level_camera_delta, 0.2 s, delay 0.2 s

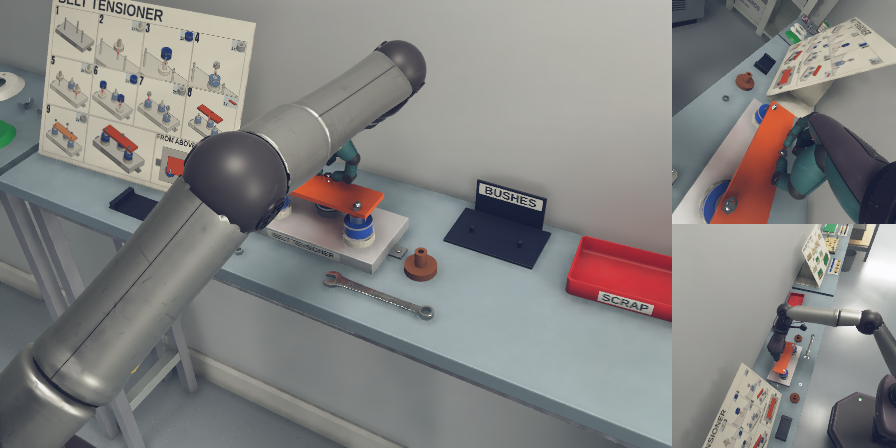R -49 682 928, 0 100 0, -83 0 56, 9, tips 18 30 106, 17 64 108, 7 44 74, -10 40 66, -21 39 60. Base. Camera 1641, -4 64 77, 100 6 0

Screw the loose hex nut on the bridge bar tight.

R500500499500503500492t500505500i501494499m499500500r500500500l500500500 B500500500
